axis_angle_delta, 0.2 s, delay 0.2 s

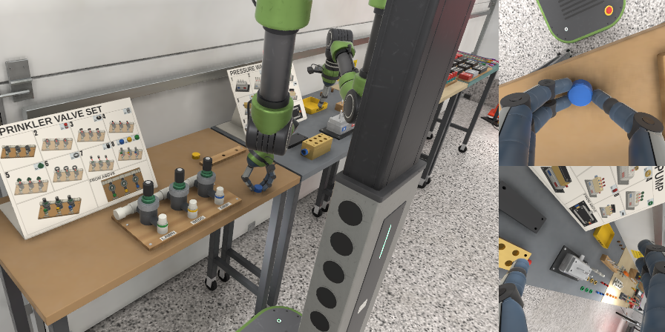R 388 -486 261, 53 -46 -71, 53 -47 70, 126, tips 0 -75 146, 12 74 147, -12 74 147. L 297 -60 18, -2 -4 -100, 43 90 -4, 22, tips 0 19 144, 12 -20 146, -12 -19 146. Camera -433 893 792, 55 -67 -50, -73 -67 11

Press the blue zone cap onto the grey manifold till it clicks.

right position: 0.0 0.0 0.0; index: 0.0 0.0 0.0; middle: 0.0 0.0 0.0
left position: -0.1 0.1 1.0; gripper: 0.7; thumb: 0.0 -0.8 -0.2; index: 0.0 0.8 -0.2; middle: 0.0 0.7 -0.2
